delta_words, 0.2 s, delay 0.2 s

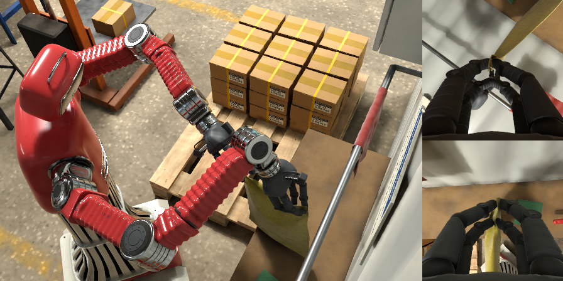R 139 1044 545, 48 85 -21, -48 6 -87, 0, tips 18 0 145, 18 12 148, -18 8 148, -18 -6 147. L 13 1025 632, 59 42 -69, 42 57 71, 0, tips 18 4 148, 18 -7 147, -18 -5 147, -18 4 147. Camera 1352, -6 81 58, 100 8 0

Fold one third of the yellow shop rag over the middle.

R left 24 up 12 near 38 tipnear 1 cw 1 tipleft 2t501527481i500456468m500457468r500543466 L left 24 up 9 near 38 tipnear 8 ccw 1 tipleft 4t500466477i500542469m500541468r500459467
